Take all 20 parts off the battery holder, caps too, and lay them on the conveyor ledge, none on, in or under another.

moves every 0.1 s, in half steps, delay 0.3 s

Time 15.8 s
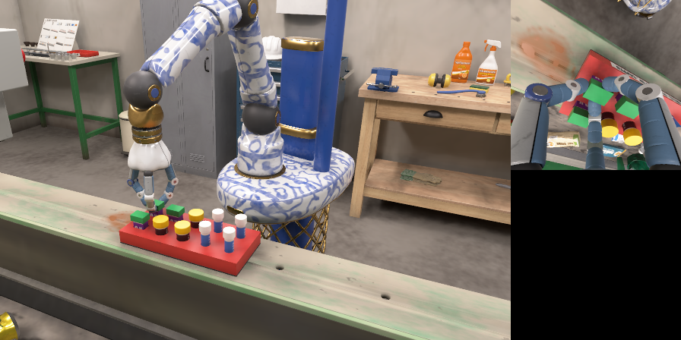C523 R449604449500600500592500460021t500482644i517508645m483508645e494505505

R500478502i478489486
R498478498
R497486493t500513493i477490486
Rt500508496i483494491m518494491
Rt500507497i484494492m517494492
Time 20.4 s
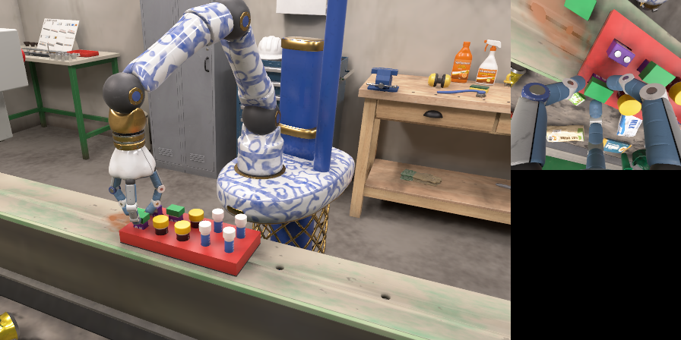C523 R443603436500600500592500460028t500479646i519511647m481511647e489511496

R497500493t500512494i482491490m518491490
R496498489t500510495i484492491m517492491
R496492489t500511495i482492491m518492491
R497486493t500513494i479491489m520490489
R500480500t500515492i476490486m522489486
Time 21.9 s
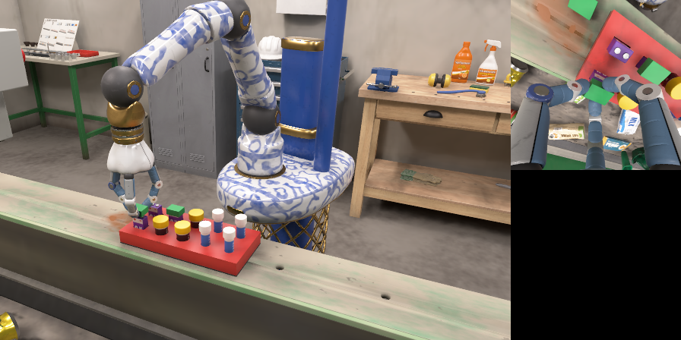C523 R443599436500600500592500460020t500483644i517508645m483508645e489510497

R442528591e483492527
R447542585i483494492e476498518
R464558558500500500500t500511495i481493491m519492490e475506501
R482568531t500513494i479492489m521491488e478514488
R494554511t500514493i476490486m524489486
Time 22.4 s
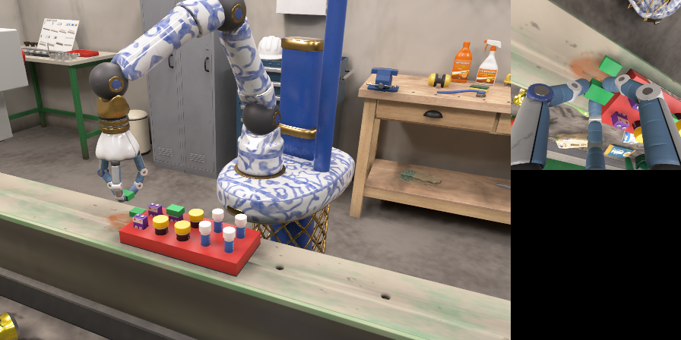C523 R429602458500600500592500460020t500483644i517508645m483508645e487507505

R500530502t500515493i475489485m525489485
Rt500512494i478490487m522490487
R500502500t500508496i482493491m518493490
Rm518493491
hold
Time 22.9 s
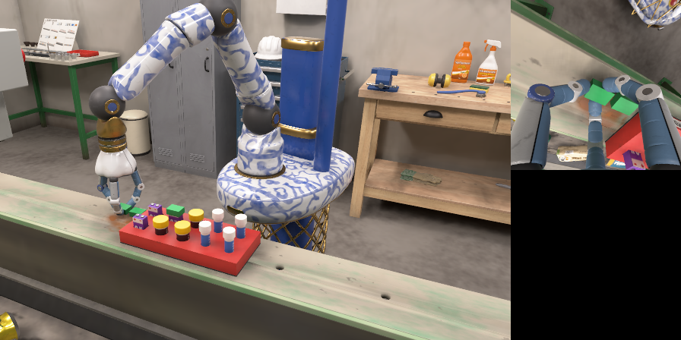C523 R425615464500600500592500460019t500484644i516509645m483508645e482509503

Rt500506497i486495493m514495493
Rt500502499i495498498m505498498
R500498500t500499500i501500500m499500500
Rt500499500i501501500m499501500
R500500500t500499500i501501500m499501500
Rt500498500i501501500m499501500
R500498500t500496500i503502500m497502500
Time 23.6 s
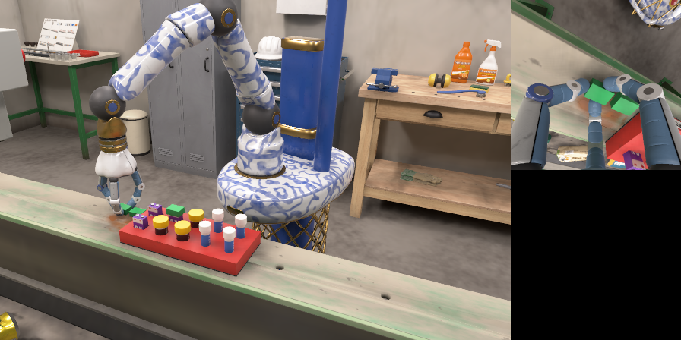C523 R425615464500600500592500460023t500482645i518509646m482509646e482509503

R500494500t500497500
R500486498t500497500
R505460497t500497501i502501500m498502500
R512434492t500496501i501501500
R535432478i501501501m499501501
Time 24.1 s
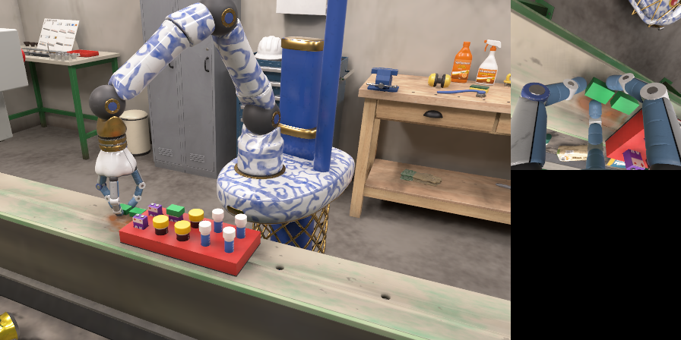C523 R425614464500600500592500460030t500478645i521511646m479511646e482509503

R561448461t500498501i501501501m499501501
R577468450
R582484447
R574500453
R558510462
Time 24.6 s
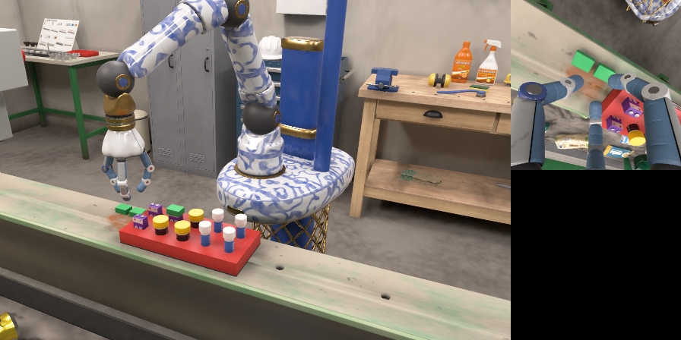C523 R435600458499600500592500460037t500474646i523513647m477513647e489505508

R535510478
hold
hold
hold
R498514500t500502500i497499500m503499500
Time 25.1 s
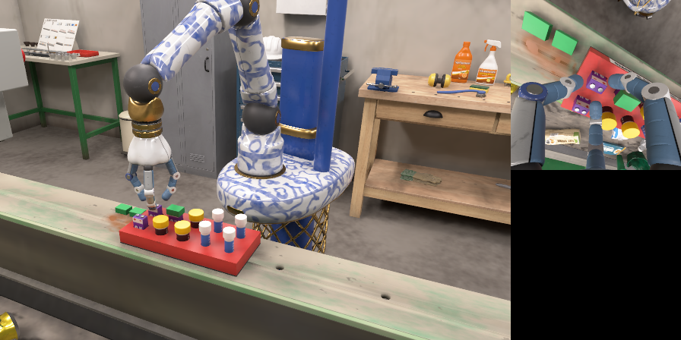C523 R449601448500600500592500460037t500473646i523513647m477513647e494504507

R498528502t500508500i492496500m508496500
R498524502t500512500i489494500m511494500
R500512500t500502500i498499499m502498499
Rt500505498i493496497m507496497
R500502500t500507497i490494495m510494495
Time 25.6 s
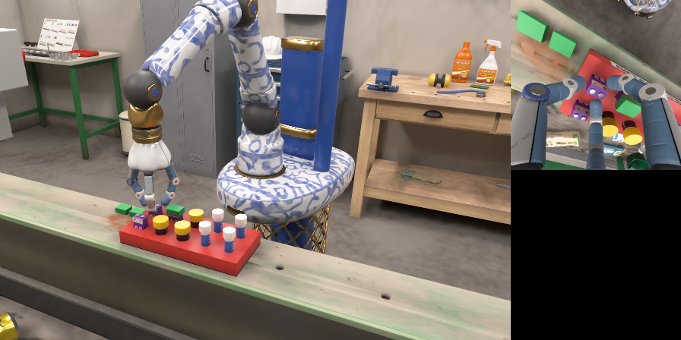C523 R449604449500600500592500460027t500479647i519511647m481511647e494505505

R500494502t500509497i488493495m512494495
R500480502t500507497
R498454500t500504498i493497497m507497497
R489432494
R459438480
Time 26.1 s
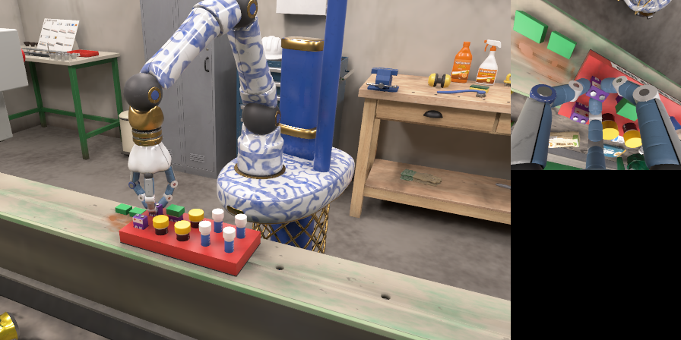C523 R449604449500600500592500460016t500484646i514508646m485508646e493505505

R429462466t500505498i492496496m508496496
R414508459t500505498i490496495m510496495
R419544464i489496494m511496494e451550438
R448568476m511496495
R476572487i489497495
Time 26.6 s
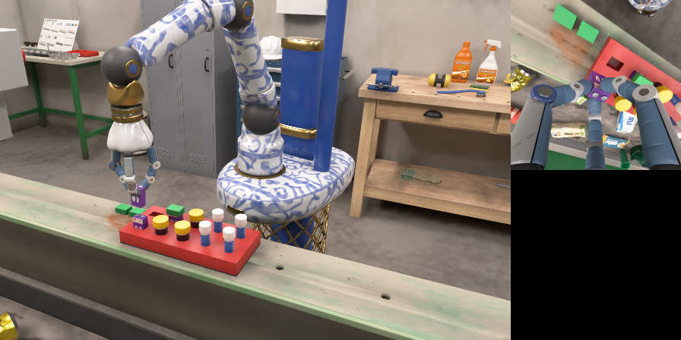C523 R439592444500600500592500460015t500486645i514507646m485507646e491506504

R492554498m511497495
R498530502
R500514500i488498495
Rt500501500i492500497m508499497
Ri490499496m510499496
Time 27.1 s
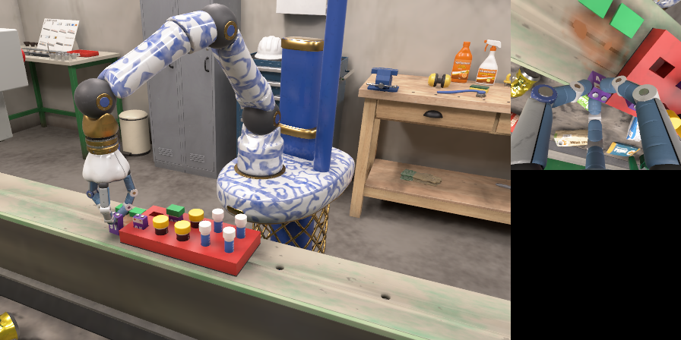C523 R429606439500600500592500460014t500486645i514507645m485507646e482515493

Rt500503499i489499496m511498496
Rt500503499i491499497m508498497
Rt500501500i497500499m503499499
R502502498t500499500i501500500m499500500
Rt500498500i501501500m499501500
R502504500t500498500i501501500m499501500
R500502500t500497500i502502500m498502500
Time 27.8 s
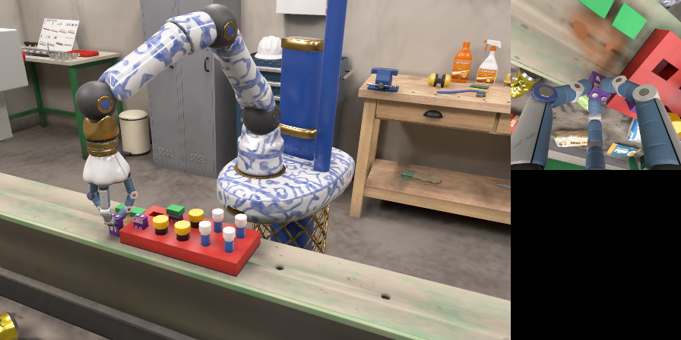C523 R429607439500600500592500460015t500485645i514507646m485507646e482515493

R500498500t500494500i505504500m495504500
R500494500t500493500i505504500m495505500
R502486500t500495501i504503501m496504501
R504464499t500497501i502502501
R513446496
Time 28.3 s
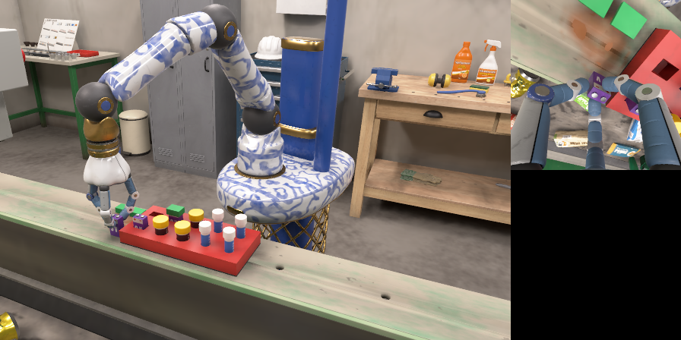C523 R429608439500600500592500460023t500481646i518509646m482509646e482515493

R538452491t500499500i501501500
R562474487
R564502486
R551520489
R527518495
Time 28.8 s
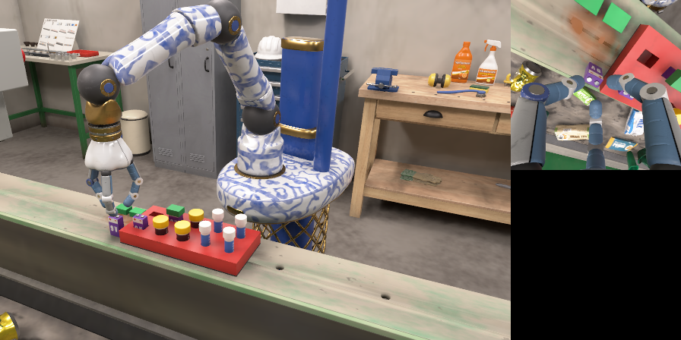C523 R433598438500600500592500460033t500475646i521512647m478512647e485512496

hold
R500500500
hold
R500502500t500502500i498499500m502499500
R500516500t500508500i493496500m507496500
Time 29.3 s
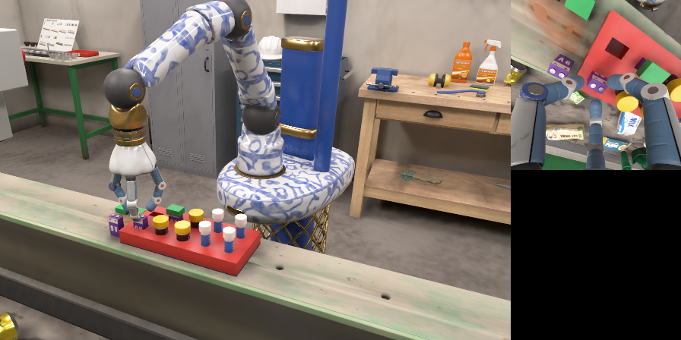C523 R444600436500600500592500460034t500475646i522512646m478512647e490510497

R500528500t500511500i490495500m510494500
R500524500t500503499i496498498m505497498
R500512500t500501500i499500500m501499500
Rt500502499i497499499m504499499
Rt500507498i492496497m508496497
R500494500i491495497m509496496
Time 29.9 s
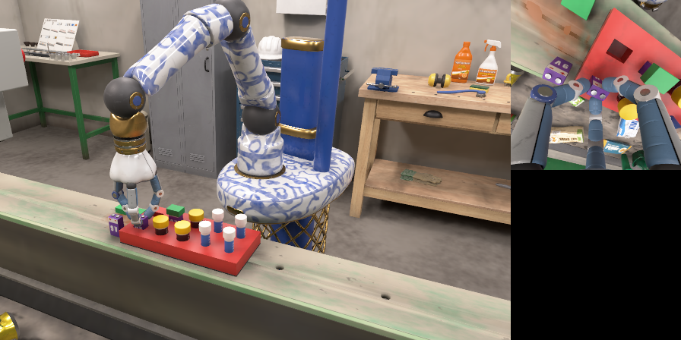C523 R444605436500600500592500460018t500483646i516508646m485508647e489511495

R500482500m508496496
R500456500
R492434500i492496496
R468432510m509496496
R437442518t500506497i491495495m510495495
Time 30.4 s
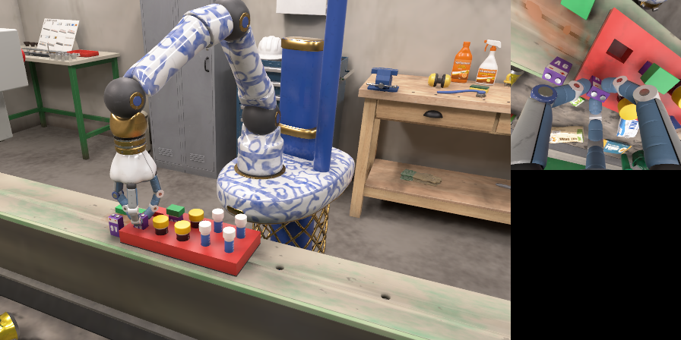C523 R444604436500600500592500460016t500484646i515508646m486508646e489511496

R418468525t500507497i490495495m511495495e469514492
R412496526i489495494m511494494
R424536522t500507497
R444564518500500500500
R471574511
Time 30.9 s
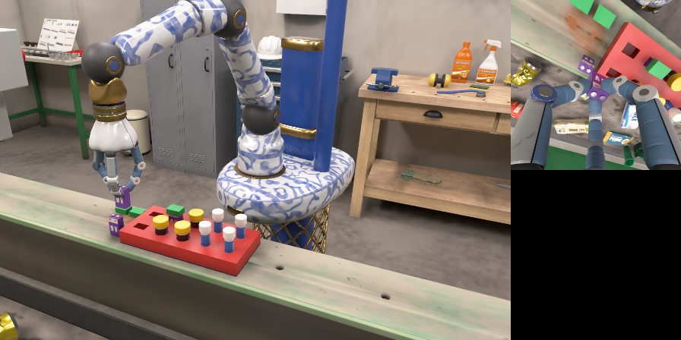C523 R432589440500600500592500460016t500484646i514508646m486507646e486511498

R491570504
R500550500
R502530500
R502512500
hold
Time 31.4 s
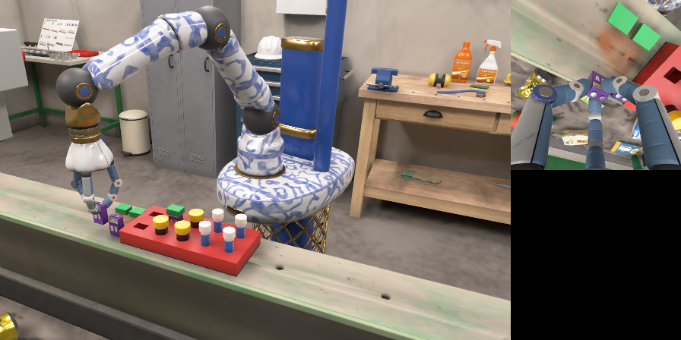C523 R420602443501600500592499460016t500484646i514508646m486507646e478517494

hold
Rt500505497i492496496m509497496
R500500500t500502499i497499499m503499499
Rt500499500i501500500m499500500
R500502500t500499500i501501500m499500500
Rt500498500i501501500m499501500
R500498498t500497500i502501500m498501500
R500494500t500494500i505503500m495504500
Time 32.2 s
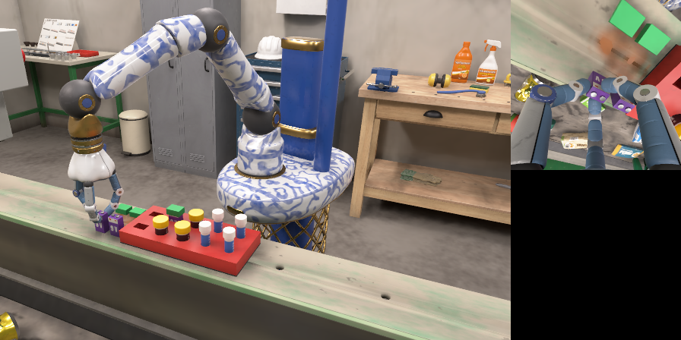C523 R420607443500600500592500460017t500484646i515508646m485507646e477517493

R500484500t500489500i509506500m491507500
R502458500
R509434498
R540440485
R572460473
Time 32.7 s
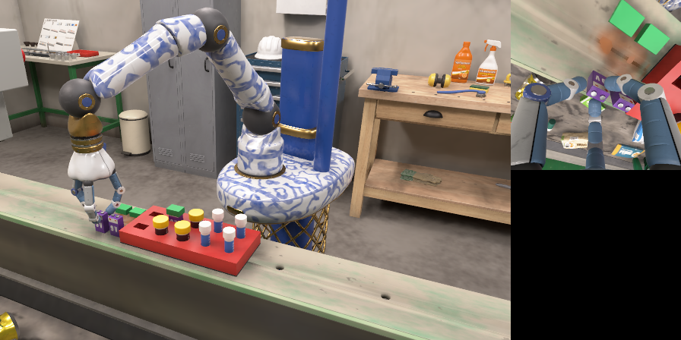C523 R420606443500600500592500460031t500476646i520511646m479511646e477517494

R592480469
R596492470t500499500
R594504467e545488499
R592510469e542492494
R579520472
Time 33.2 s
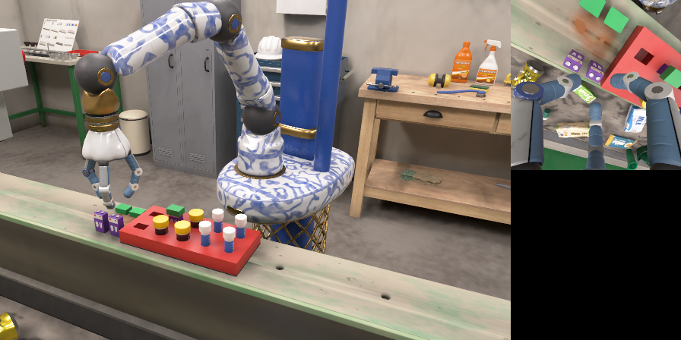C523 R433594438500600500592500460042t500471646i525515646m474514646e486511497

R561526481
R534520490
R511506496
R500500500
hold
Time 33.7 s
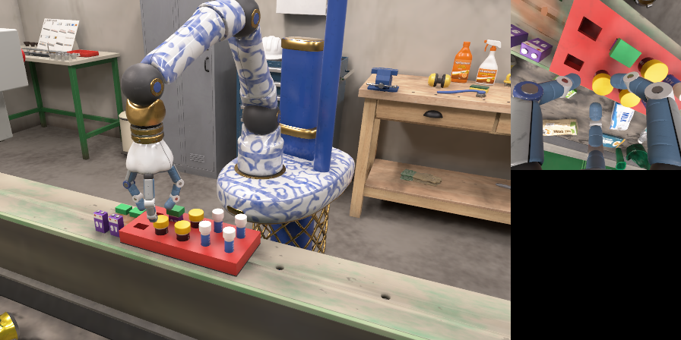C523 R455598431500600500592500460043t500470646i525515646m474515646e495509496

R500502500t500501500i499499500m502499500
R500514500t500507500i494496500m507496500
R500526500t500510500i491495500m510495500
R500522500t500510500m504498500
Rt500503501i496498500m505498500
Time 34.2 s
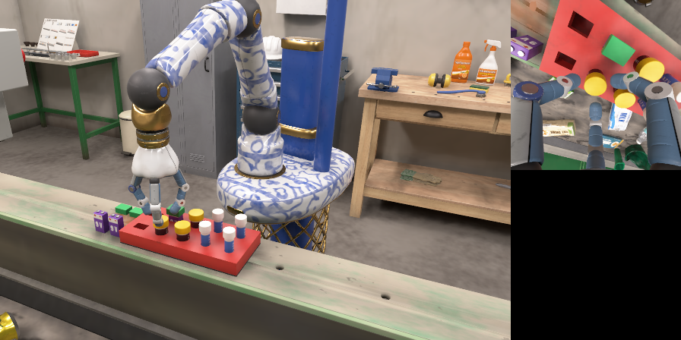C523 R456599430500600500592500460041t500471646i525514646m475514646e495509496

R502504500t500502499i495497498m506496497
R505502497t500510495i486491492m517490491
R511502494t500518491i477487486m524486485
R518500493t500519490i477487485m524486485
R520494494t500520489i476488485m525486484
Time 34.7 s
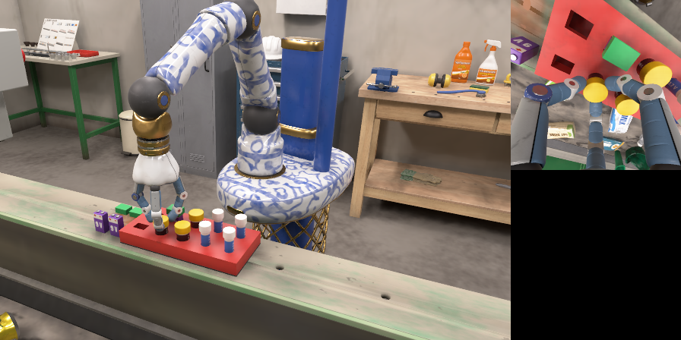C523 R456603430500600500592500460027t500478647i518510646m481510647e495510495

R515490495t500520490i477490486
R511486494
R509482496i477491486
R502482500i478493488m524488485
R495484503
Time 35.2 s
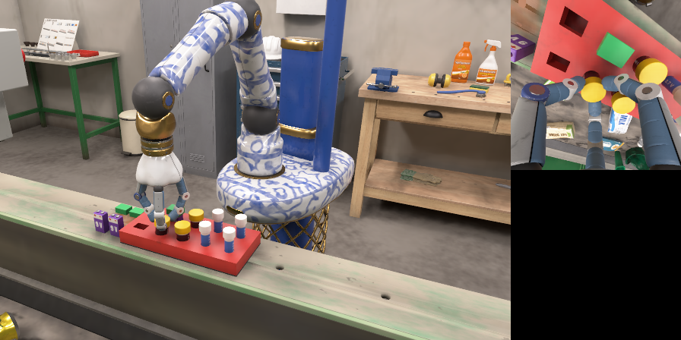C523 R458603430500600500592500460025t500477646i517507645m482509646e496510495

R495488503
Rt500520490i478491487m524485484
hold
hold
R475492522t500518491i478491488m522485485
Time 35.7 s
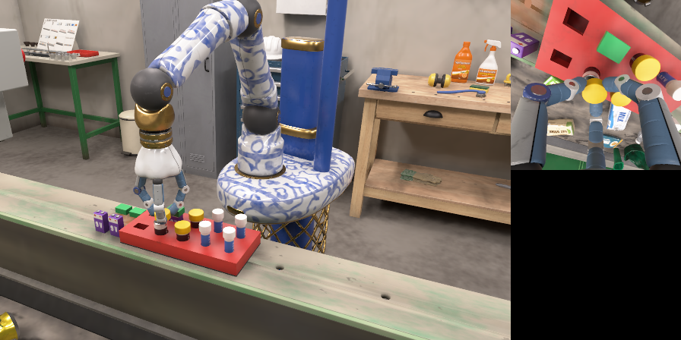C523 R458599430500600500592500460024t500479645i517508645m483510646e496509496

R451484543t500517492i480493490m520485487
R431484564t500515493i482493491m519486488
R423490571i484494492m518487489
R418496576t500514494m518488490
R416502577i485494493
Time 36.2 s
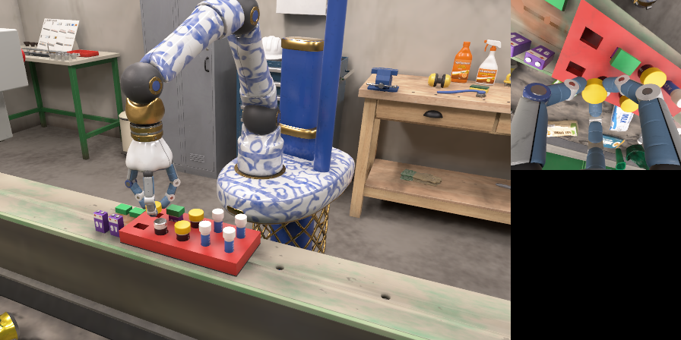C523 R451597436500600499592499460024t500479645i516509645m482509646e494508499

R418510576t500513494i486494493m517488490
R418518574
R423534573e469510500
R433550564
R455564542
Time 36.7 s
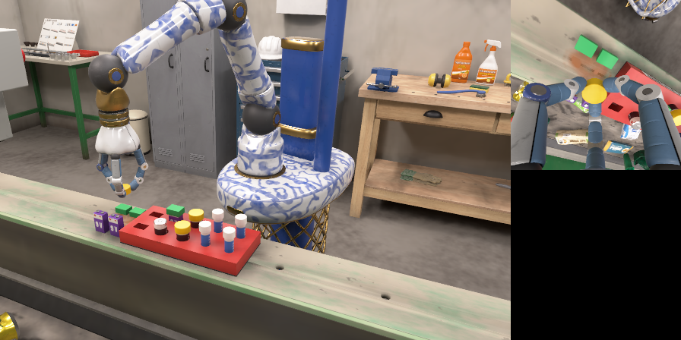C523 R429598456501600499592499460024t500478646i516509645m481509646e487506506

R478570520i487495494m517489491
R495554507
R500530500
R500510500
hold
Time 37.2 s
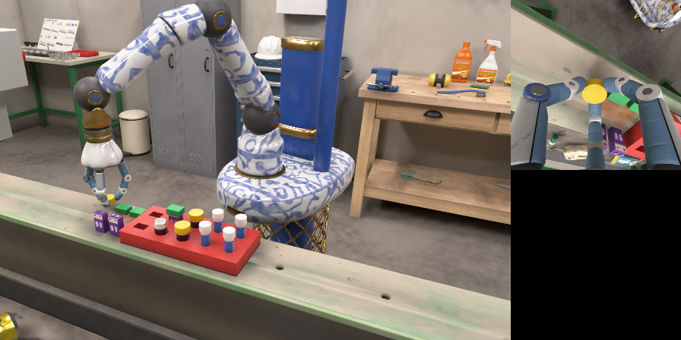C523 R417613468501600500592499460024t500478646i516509645m481509646e478511504

R502500500
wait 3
Rt500507497i494497497m509494496
Rt500501500i499500500m501500500
Rt500499500i501500500m499500500
Rt500499500i501501500m499500500
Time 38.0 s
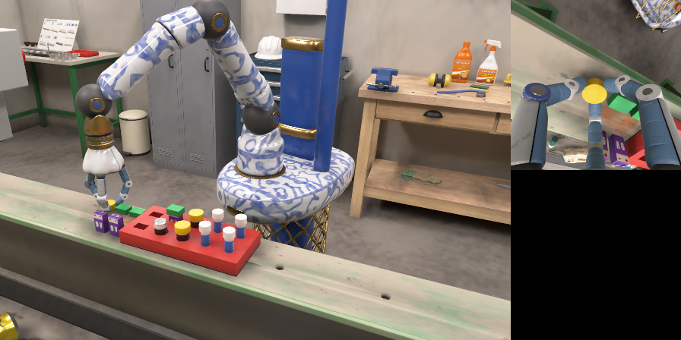C523 R417615468500600500592500460024t500478646i516509645m481509646e477511503

Rt500498500i501501500m498501500
R500498500t500498500i501502500m497501500
R500494500t500497499i502502499m496502500
R500486500i504502500m496503500
R500458498t500498500i504502500
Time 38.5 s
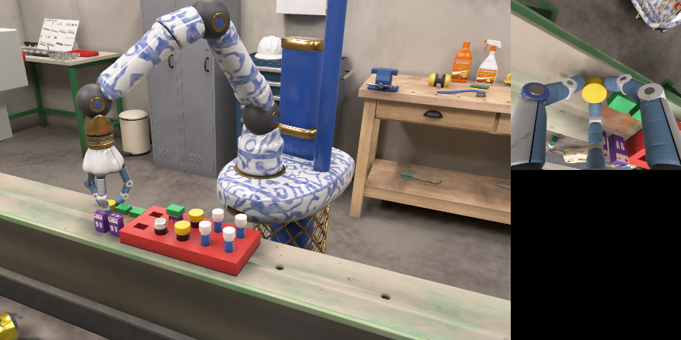C523 R417615468500600500592500460029t500476646i519510646m480511646e477511503

R505430495t500499501i504502501
R532424482
R562440465
R580460454
R589474452
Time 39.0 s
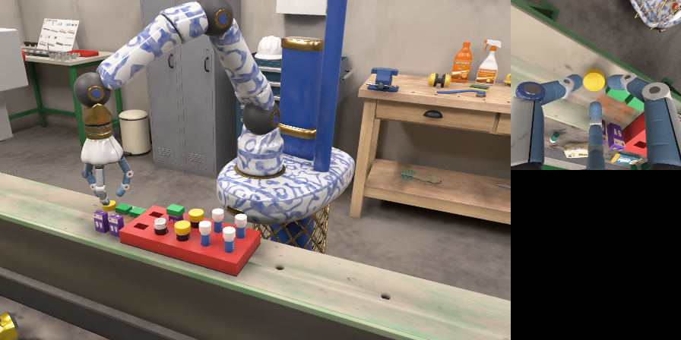C523 R417606467500600500592500460039t500472646i523513646m475514646e480509506

R591484450
R591492450
R591498448
R589504450
R577516458
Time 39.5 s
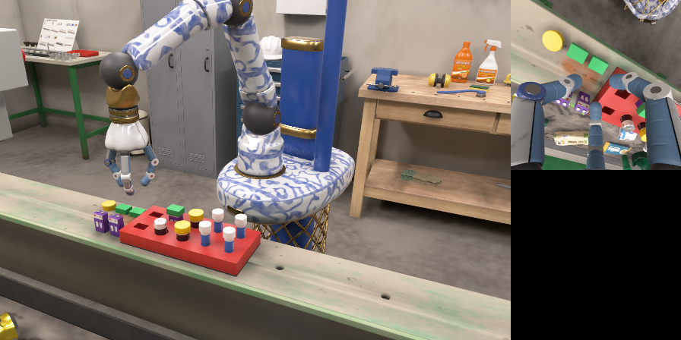C523 R438596456500600500592500460040t500472646i524514646m475514646e491504509

R561522467
R534516482
R511506494500500500500
hold
hold
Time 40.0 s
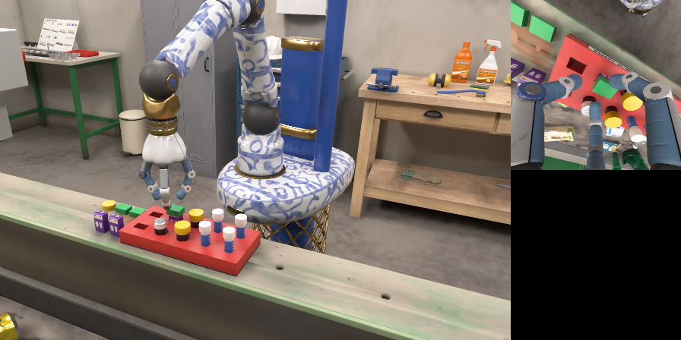C523 R458598445500600500592500460040t500472646i524514646m475514646e497503507

R500514500t500502500i498499500m502499500
R500526500t500508500i494496500m507496500
R500522500t500511500i491495500m510495500
R500510500t500505499i493496498m507496498
R500502502t500501500i499500500m501500500
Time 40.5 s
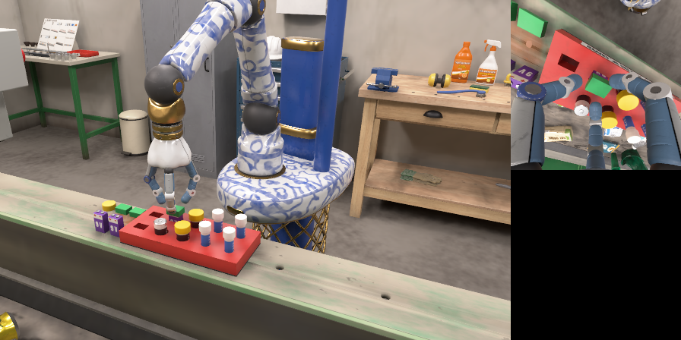C523 R461601443500600500592500460039t500473646i524514646m476514646e498504506

R501500504t500503499i496498499m504498498
R502500509t500511496i486493494m514492494
R504500511t500518491i477487486m524487486
R504494509t500520489i475486483m527486483
R503486507t500518490i477487485m527487484
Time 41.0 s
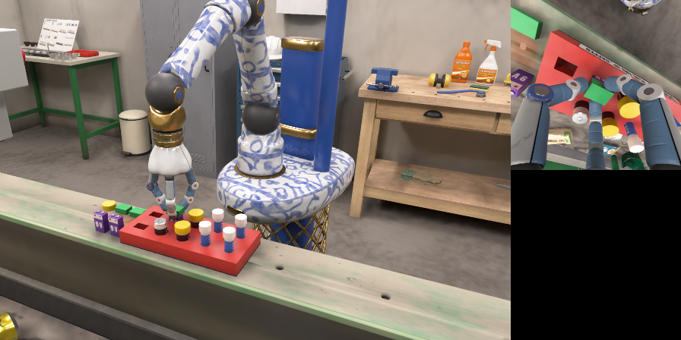C523 R461603444500600500592500460024t500481646i518510646m481510646e497504506

R502478502t500517491i479489486
R499478496i479489487
R497486493t500516492m525488485
hold
hold
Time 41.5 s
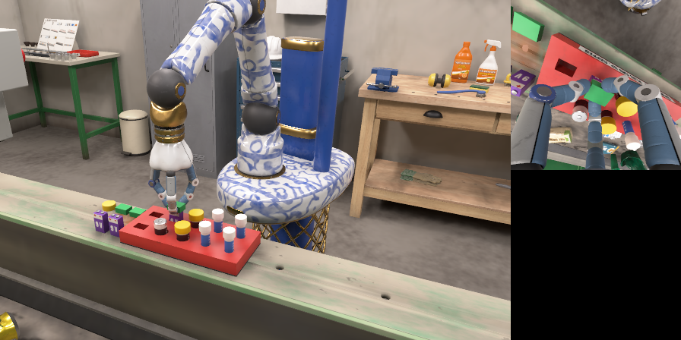C523 R461601445500600500592500460019t500484645i516508645m482509646e498503508

hold
R475492513i478490488e500500500
R446484526t500515492m524488486
R423484538
R412488544i478490487
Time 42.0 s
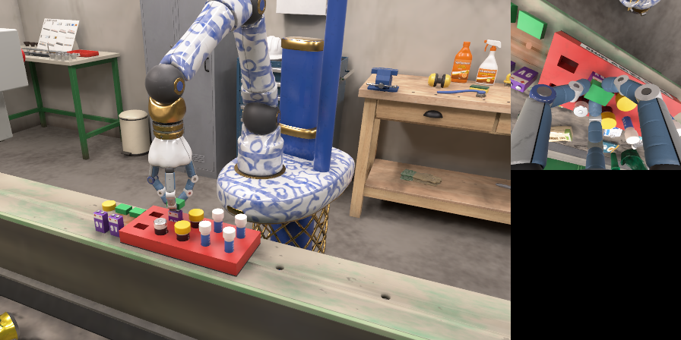C523 R461600444500600500592500460019t500484645i516508645m483509646e498503507

R407494547
R407498547500500500500
R407504547
R405506547
R407512547t500514493i478491488m524489487
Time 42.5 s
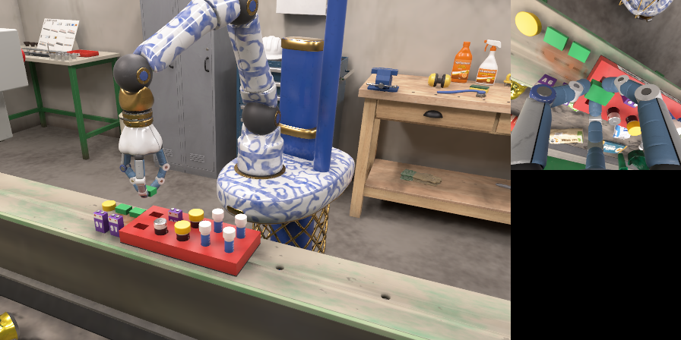C523 R442596454500600500592500460019t500484645i516508646m483509646e493504509

R410520546
R416534543
R425550539
R452562527e461528480
R477566512t500513493i479492488m523489486
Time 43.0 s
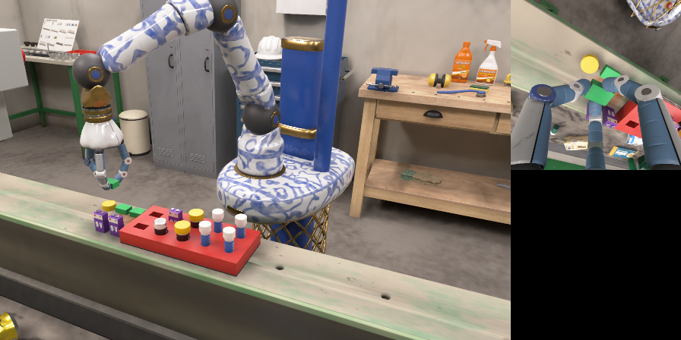C523 R419598465501600500592499460019t500484645i516508646m483509646e481508507

R495550503
R500530502
R502512500m524489486
hold
hold
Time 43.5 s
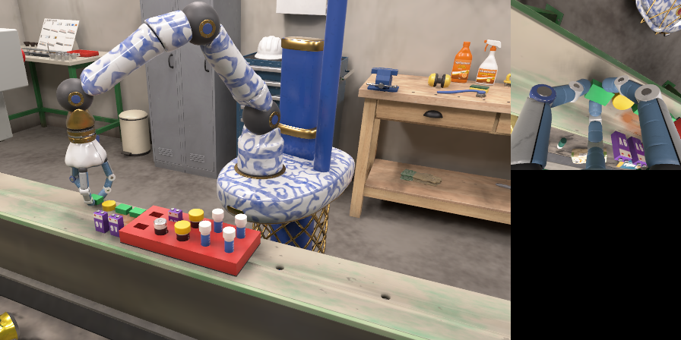C523 R406614472500600500592500460019t500484645i516509646m483509646e471515503

Rt500507497i489495495m513495494
Rt500499500i499500500m500499500
Ri500501500m499500500
Rt500499500i501501500m499501500
Rt500499500i501501500m499501500
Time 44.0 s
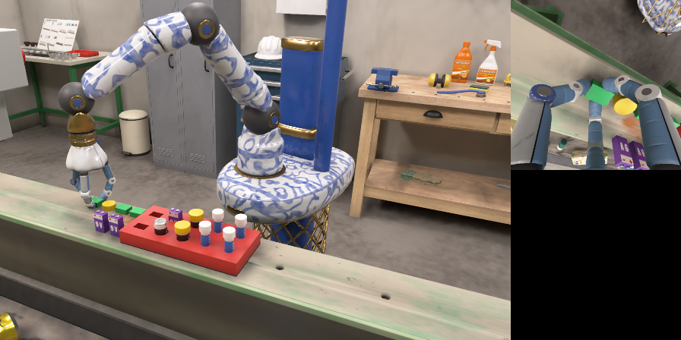C523 R406615472500600500592500460020t500484645i516509646m483509646e471515503

R500500498t500498500i502502500m498502500
R500496498t500493500i505504500m494504500
R502486498t500493500i506505500m494505500
R504456499t500494501i504503501m497503501
R511430494i501501501m500501501
R538428481
R564442465
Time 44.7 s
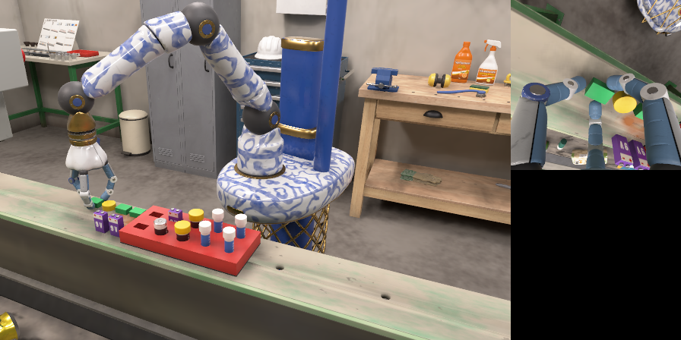C523 R406614472500600500592500460034t500476646i522513646m477513646e471515503

R582460455
R591476452
R593488453
R593494453
R593498453
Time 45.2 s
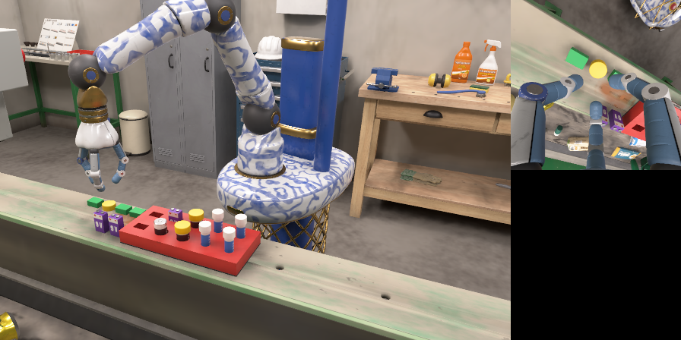C523 R418598466499600500592501460038t500473647i523514647m477514647e482507507

R593502453
R591506452
R590512454
R579516458e527502485
R564516465
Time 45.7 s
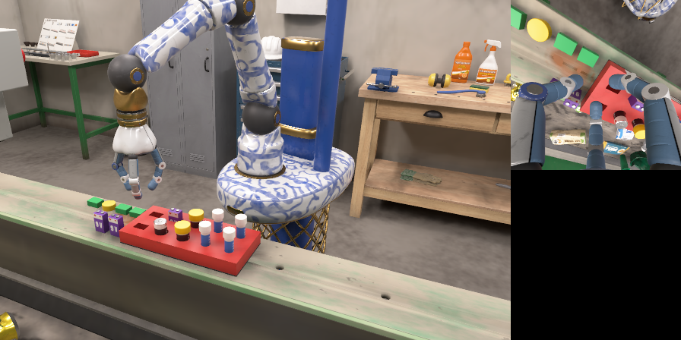C523 R443597453499600500592500460038t500473647i523514647m477514647e493503509

R536510481
hold
hold
R500500500
R500502500t500503500i497498500m503498500
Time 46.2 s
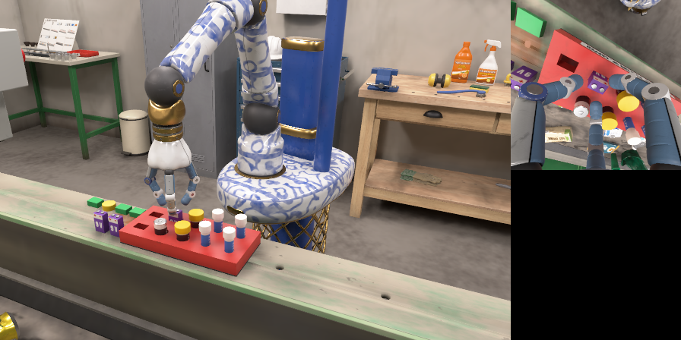C523 R461601443500600500592500460038t500473647i523514647m477514647e499504506

R500516500t500508500i492495500m508495500
R500526500t500512500i489493500m511494500
R500524500t500503499i496497498m504498498
R500512502t500506498i492495496m508495496
R500506502t500508496i489494494m511494494
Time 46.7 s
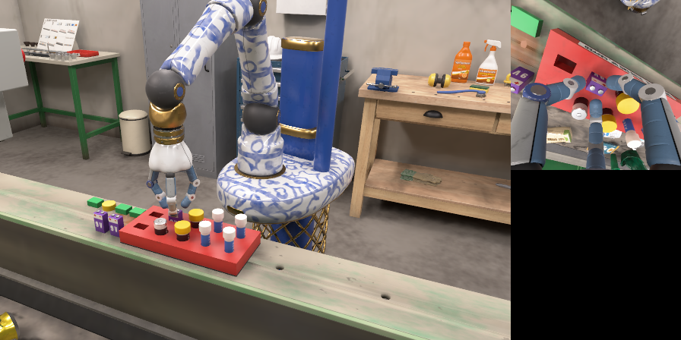C523 R461602443500600500592500460031t500477647i520512647m479512647e498504505

R500502500
R500494500
R500482500
R500454500t500505498i492496497m509496497
R492432500t500504498i493497497m507497497
